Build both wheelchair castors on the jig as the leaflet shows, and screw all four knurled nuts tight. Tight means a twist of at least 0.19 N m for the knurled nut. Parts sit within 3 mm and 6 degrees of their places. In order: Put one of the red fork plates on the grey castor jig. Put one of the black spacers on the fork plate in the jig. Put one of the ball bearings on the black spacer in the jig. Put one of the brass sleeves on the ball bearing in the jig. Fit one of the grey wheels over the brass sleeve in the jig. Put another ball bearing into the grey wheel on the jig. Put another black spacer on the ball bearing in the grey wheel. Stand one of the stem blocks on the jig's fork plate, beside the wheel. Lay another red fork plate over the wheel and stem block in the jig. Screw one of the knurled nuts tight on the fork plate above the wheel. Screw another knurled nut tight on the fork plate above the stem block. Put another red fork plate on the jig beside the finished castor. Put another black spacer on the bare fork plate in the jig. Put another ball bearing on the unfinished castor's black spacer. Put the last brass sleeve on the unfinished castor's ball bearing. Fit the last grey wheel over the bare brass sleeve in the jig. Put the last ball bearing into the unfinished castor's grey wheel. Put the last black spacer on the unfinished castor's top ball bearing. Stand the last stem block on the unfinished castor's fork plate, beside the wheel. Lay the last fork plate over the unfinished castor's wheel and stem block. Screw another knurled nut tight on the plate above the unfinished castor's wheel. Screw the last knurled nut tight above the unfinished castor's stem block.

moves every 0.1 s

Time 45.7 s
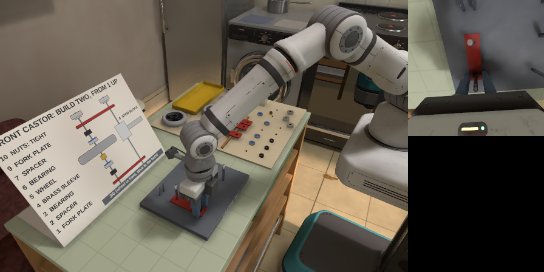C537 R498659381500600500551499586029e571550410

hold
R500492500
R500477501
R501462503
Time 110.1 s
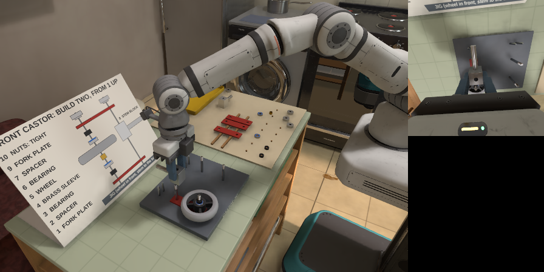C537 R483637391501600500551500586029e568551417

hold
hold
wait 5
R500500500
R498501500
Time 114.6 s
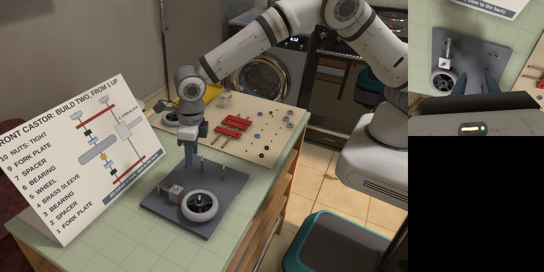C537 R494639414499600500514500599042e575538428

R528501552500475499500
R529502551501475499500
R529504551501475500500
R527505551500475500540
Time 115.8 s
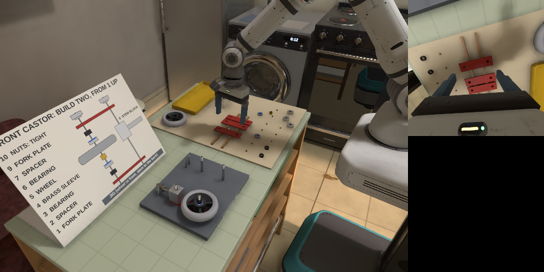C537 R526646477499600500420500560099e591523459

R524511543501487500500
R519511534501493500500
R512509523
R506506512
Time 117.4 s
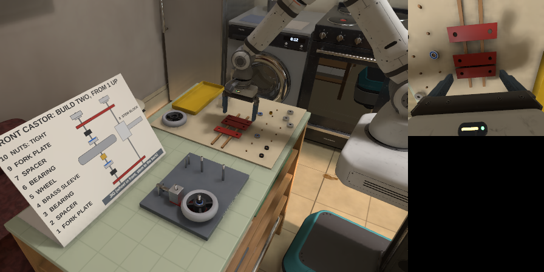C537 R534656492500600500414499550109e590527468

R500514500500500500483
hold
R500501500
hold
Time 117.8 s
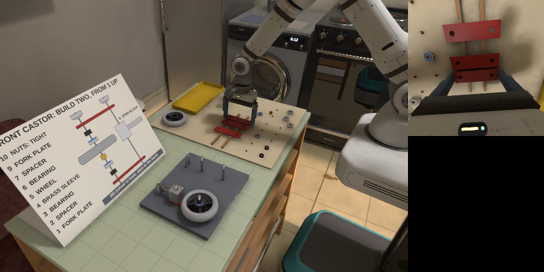C537 R534660492500600500414500550103e588529469

hold
hold
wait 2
R501487499
R501474498
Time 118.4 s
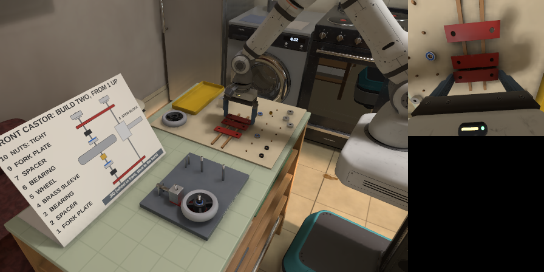C537 R534657492500600500414499550103e589528469

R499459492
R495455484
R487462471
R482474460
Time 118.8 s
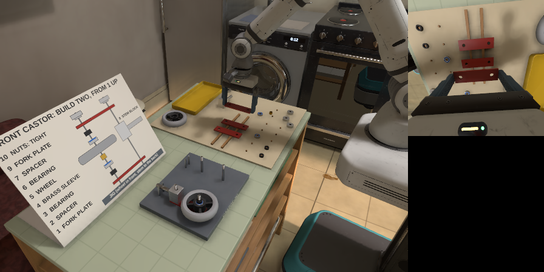C537 R531641483499600501414499550103e596520462

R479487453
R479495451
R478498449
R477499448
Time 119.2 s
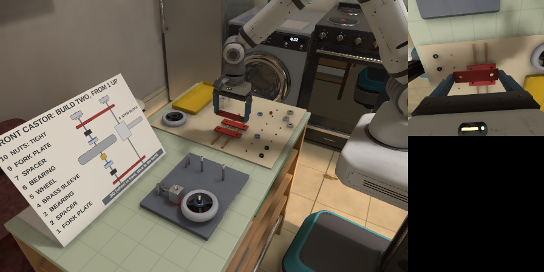C537 R523639463500600501414499550103e594520452

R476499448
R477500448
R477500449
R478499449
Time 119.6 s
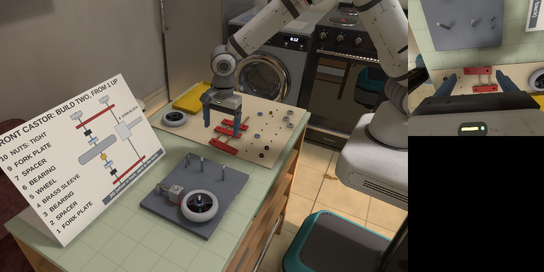C537 R513638442500600501414499550092e589523443

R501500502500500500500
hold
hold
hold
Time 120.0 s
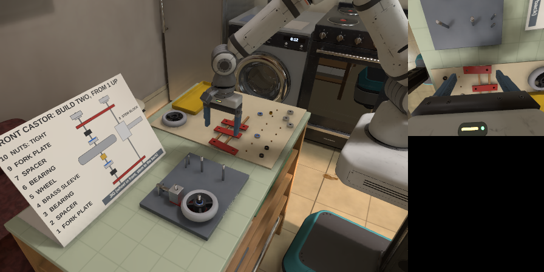C537 R515638445500600501414499550092e589523443

hold
R504504503499519500460
R507509503499538500460
R508513502500548500460
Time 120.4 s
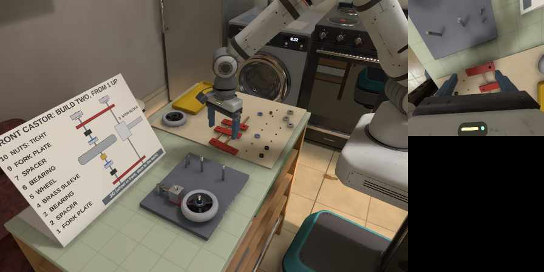C537 R516641445500600500435500576084e588523443

R508513503500548500460
R508513504500548500465
R508512503500548500500
R508512503500548500500
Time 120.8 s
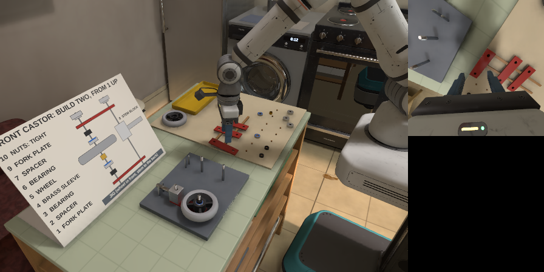C537 R520646447500600500497500600048e588524444

R508513502500547500500
R506513502500541500500
R504511501500532500500
R502506501500518500500
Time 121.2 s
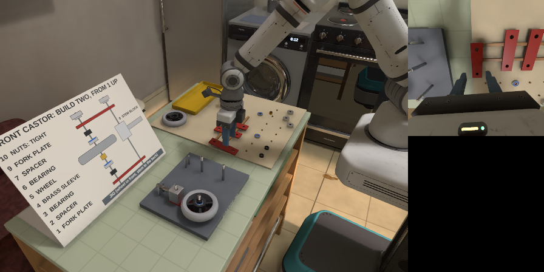C537 R522651447500600500548500588044e586525445

hold
hold
R501500500500500500500
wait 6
R499501500501500502500
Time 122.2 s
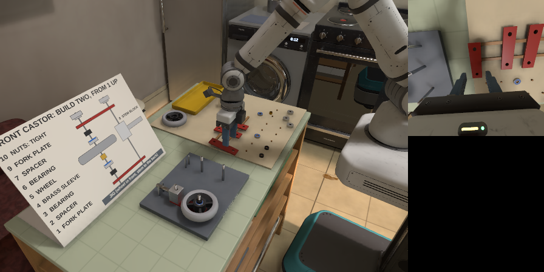C537 R522651448500600500550500587044e586525445

R498504502503500505500
R497508503504500507500
R496512503505500508500
R496514503504500507500
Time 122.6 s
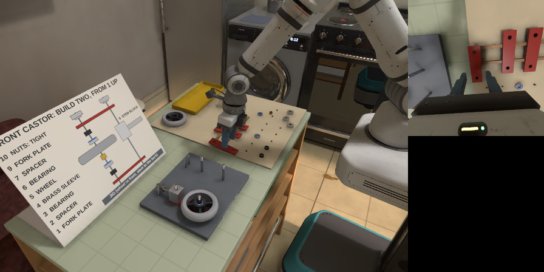C537 R521654449492600505550500586044e586525444

R497515502
R498513502501500502500
R498510502
R499507501
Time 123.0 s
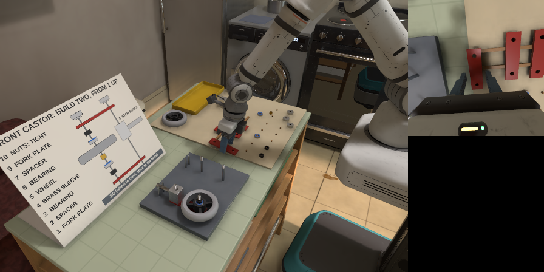C537 R520660449488599507550500587044e583528444

hold
R499502500500500500474
hold
hold
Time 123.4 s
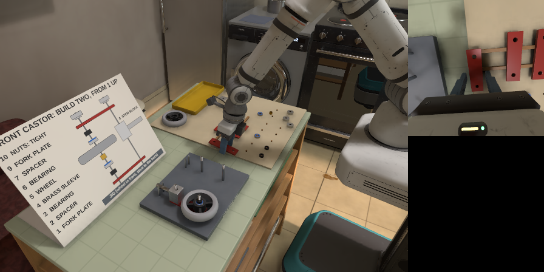C537 R519661449488599507550500587038e583529444

hold
hold
hold
hold
hold
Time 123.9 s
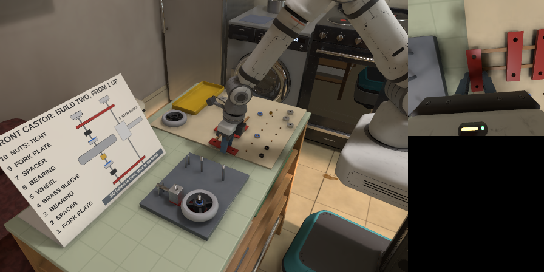C537 R519661449488599507550500587029e583529444

R502488500498500497500
R502475499496500493500
R501459494495500491500
R497454485495500492500
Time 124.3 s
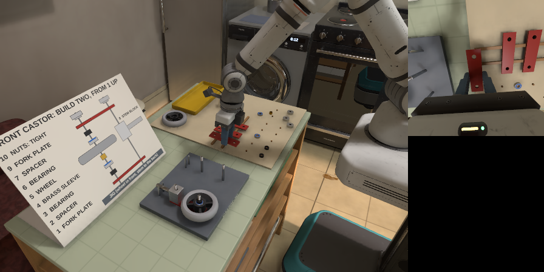C537 R520650448497600502550500586029e586525444

R490459472497500495500
R483472461
R478486453
R477495449
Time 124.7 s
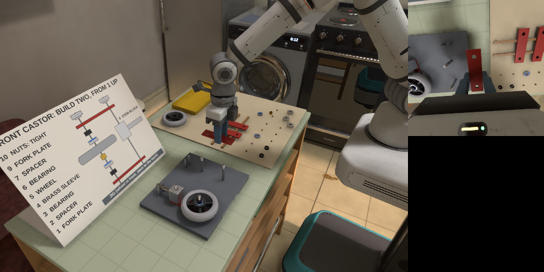C537 R513640432500600501550499586029e588524438

R478499448499501500500
R478500447
R476500447
R475501447
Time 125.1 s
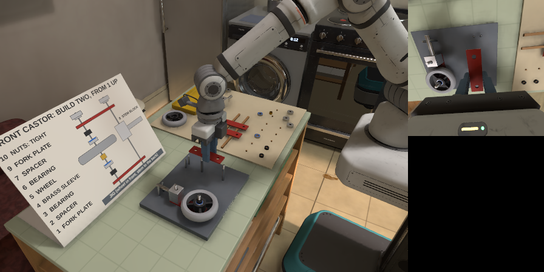C537 R504639410500600500551500586029e582531428

R475501448
R477501450
R481503456
R484506463
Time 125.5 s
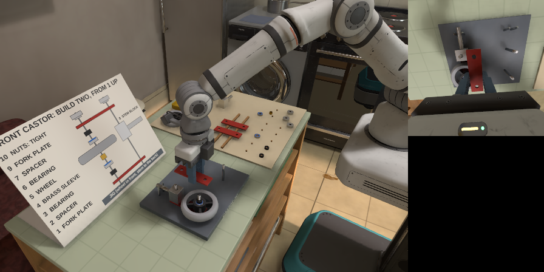C537 R495641391500600500551500586029e575541418

R488507474
R492507483
R496504492
hold
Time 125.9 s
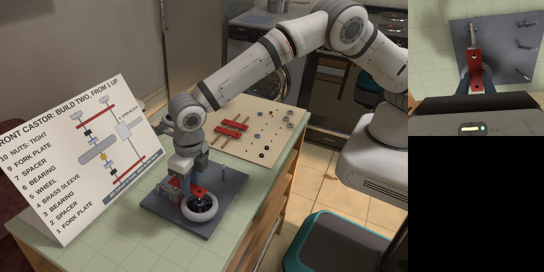C537 R492643384500600500551500586029e572547413

hold
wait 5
R501501500
R501503499
R501505499
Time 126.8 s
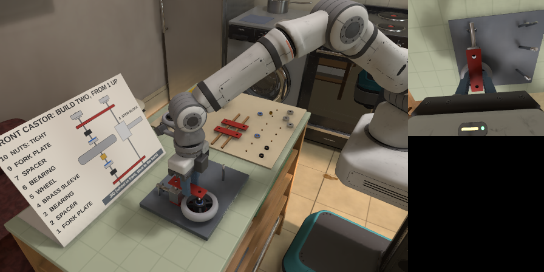C537 R492643384500600500551500586029e572547413

R500505500
R500505500
R500505500
R500506500
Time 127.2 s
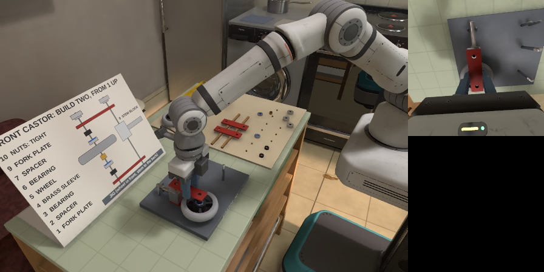C537 R492646384500600500551500586029e572548413

R501506500
R501506500
R501505500
R500505500
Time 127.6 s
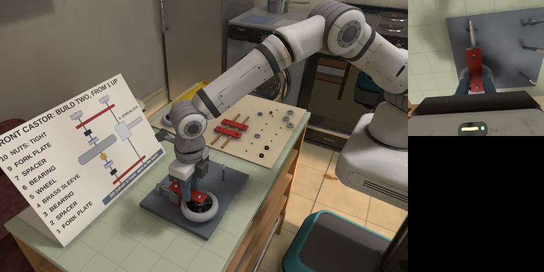C537 R492648384500600500551500586029e571549413

R500505499
R500504500
hold
R501501500
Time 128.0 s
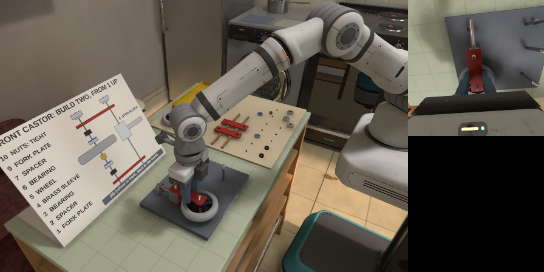C537 R492650384500600500551500586029e571549413

hold
hold
R501501500501500500515
R501501500501500500513
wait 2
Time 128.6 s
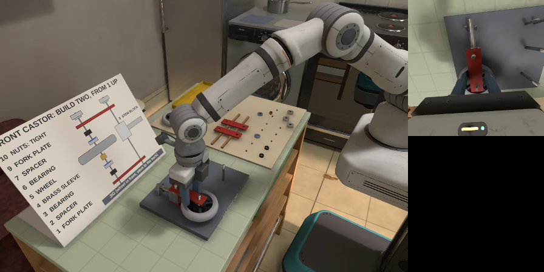C537 R493650384500600501551499586042e571550413

hold
hold
R500491501
R501476502
R509469511500494500500
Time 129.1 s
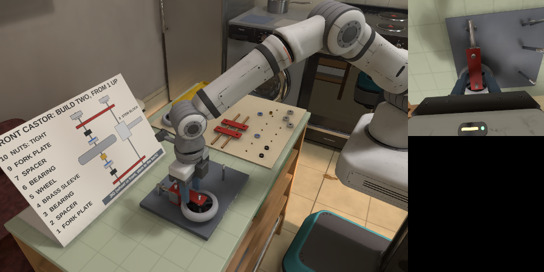C537 R493646385500600501551499586042e572548413

R522475525500484500500
R532487539500476500500
R537495545500473500500
R538499547500473499500
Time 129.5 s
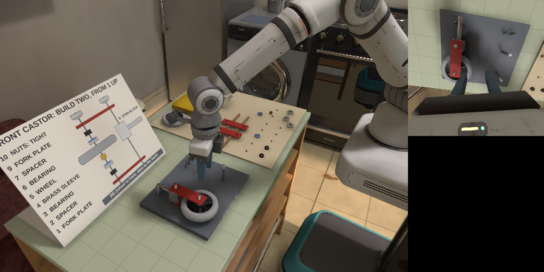C537 R504639398499600500524500597042e581533421

R538500547500474499500
R538501546500474500500
R538501545501473500500
R537502545501473500503
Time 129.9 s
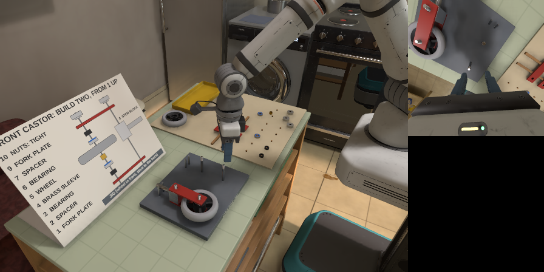C537 R519640417499600500487500599042e591522431

R536504545501473499500
R537506545500473499500
R539505545500473499495
R540504545501474500500
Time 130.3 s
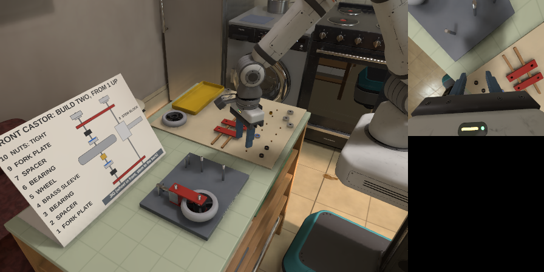C537 R534642436500600500451500587043e599516439

R539503545501473500500
R538504544501473500500
R537504545500473500500
R536503546500473500500
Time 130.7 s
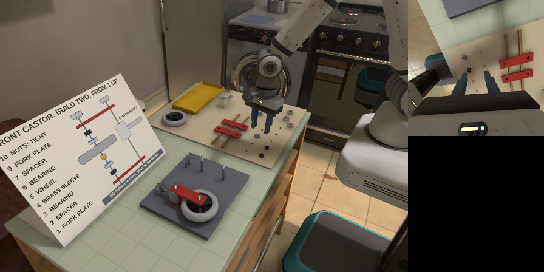C537 R549643454499600500422500563040e607512447

R535503547501473500500
R534504545501473499500
R534505543501473499500
R533505543501473500500
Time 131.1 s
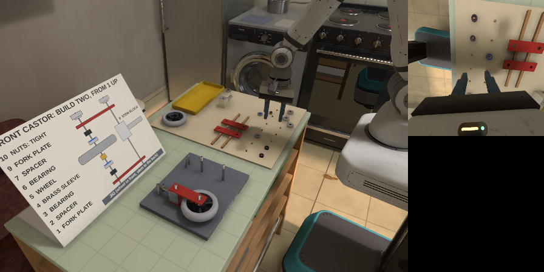C537 R563645473500600499404500530040e613510455

R535505545501473500500
R534506543501478500500
R531508538501486500500
R524509529501493499500
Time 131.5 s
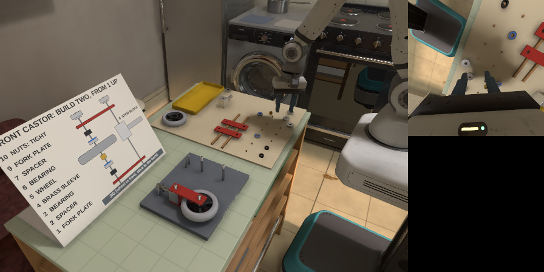C537 R577648490499600499400499500040e618509464

R516509520
R508507512
R503504505500500500500
hold
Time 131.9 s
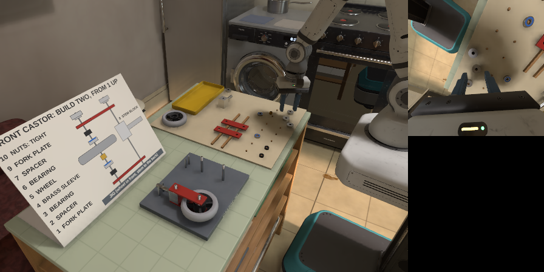C537 R581651496500600500400500497040e618511468

hold
hold
hold
hold
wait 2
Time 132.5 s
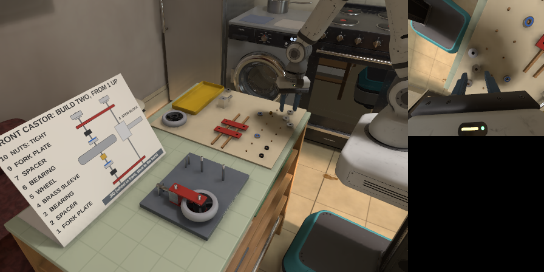C537 R581651496499600500400499497040e618511468

R500504500
R499512499
R499519499
R499521499
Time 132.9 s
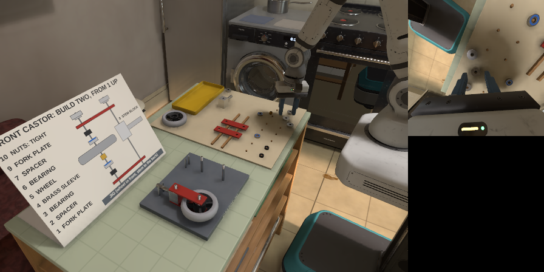C537 R581656495500600500400500497040e614513470

R500518500
R501514500
R500510500500500500475
hold
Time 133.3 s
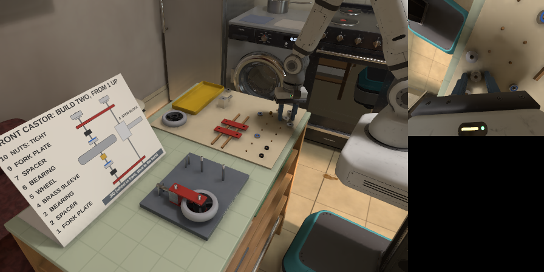C537 R581661495500600500400500497039e609516474

hold
hold
hold
hold
hold
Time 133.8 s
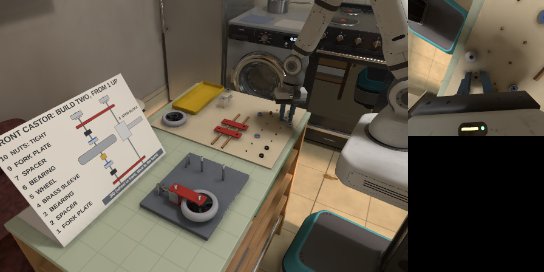C537 R581661495500600500400500497024e609516474

hold
R501487499
R500473498
R498458494
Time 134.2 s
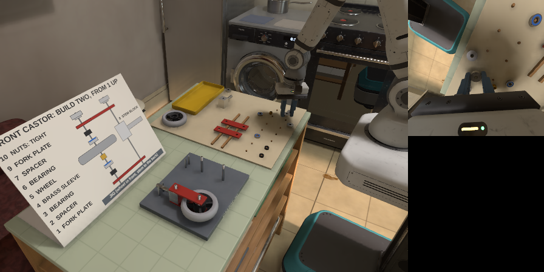C537 R581654495499600500400499497024e613513471

R493452489
R483457478
R474469467500500500500
R468485459
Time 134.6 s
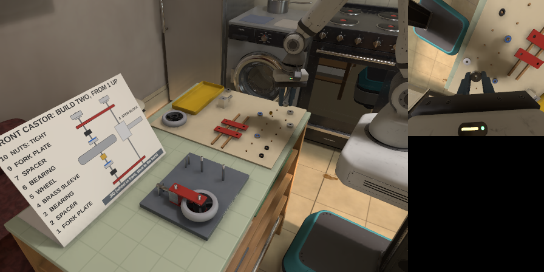C537 R573639485500600501400500497024e623506458

R467495455
R466500454
R465500454
R464501454
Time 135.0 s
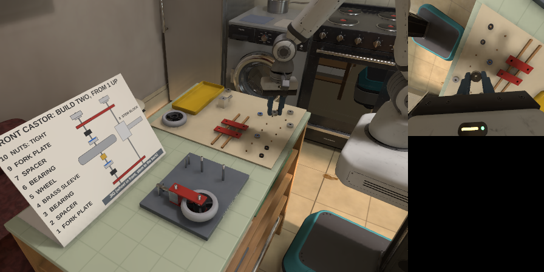C537 R560638466500600501400500497024e618507451

R465501454
R466501453
R467500453
R467501452
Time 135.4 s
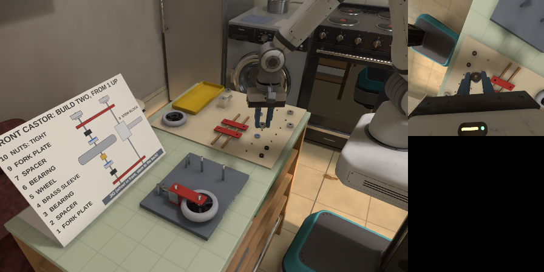C537 R546638447500600501400500497024e610510445

R466502453
R464502454
R464502455
R464503453
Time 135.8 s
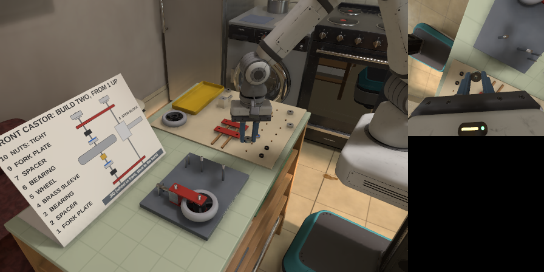C537 R532638428500600500400500497024e601515437

R464502451
R464500451
R465498453
R466498456
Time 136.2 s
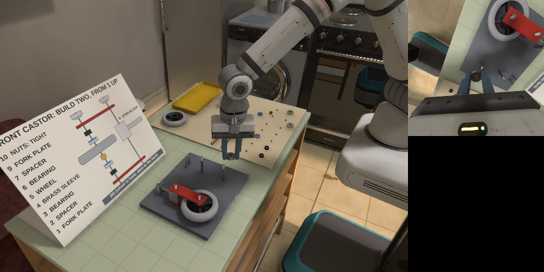C537 R518638409500600500400500497024e591522427

R467498457
R468498456
R469498455
R471503459
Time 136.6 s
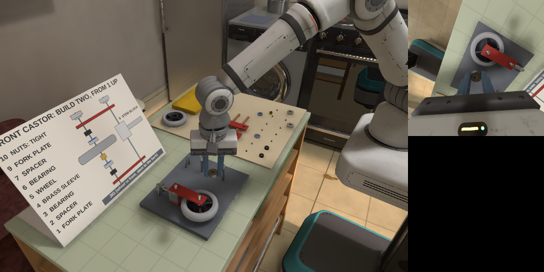C537 R505637391500600500400500497024e583532418

R475509467
R482510477
R488507485
R494503492
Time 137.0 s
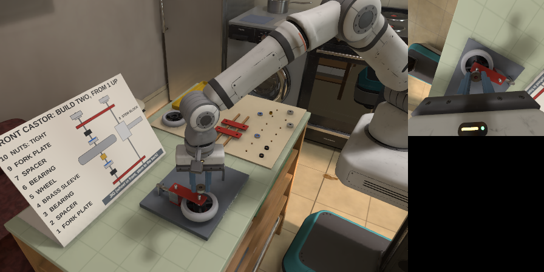C537 R498641382500600500400500497024e577541412

hold
hold
hold
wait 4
R500501500
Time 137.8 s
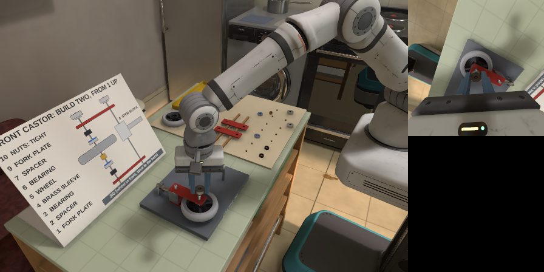C537 R498641381499600500400499497024e576542412

R499503499
R499504499
R499505499
R500505500
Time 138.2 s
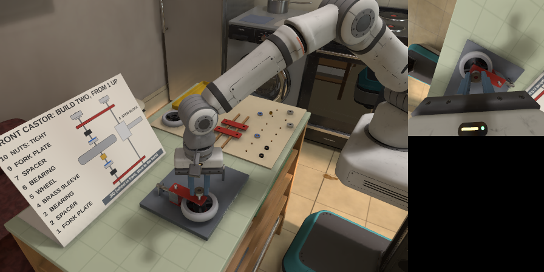C537 R498643381499600500400499497024e576543412

R500505500
R500505500
R500505500
R501505500
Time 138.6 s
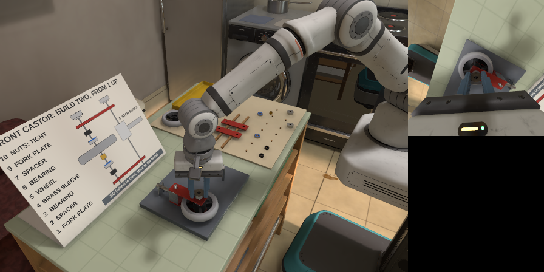C537 R498645381499600500400499497024e575544411

R501505500
R500504500
R500500500
hold
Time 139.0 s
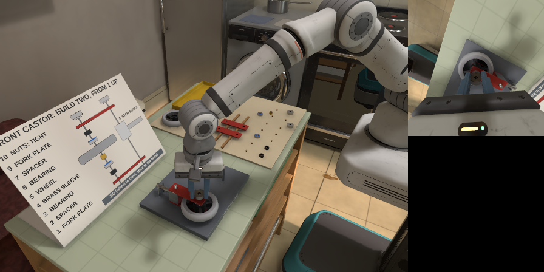C537 R498645381499600500400499497024e575544411

hold
hold
hold
R500500500500523500500
R500500500500545500500
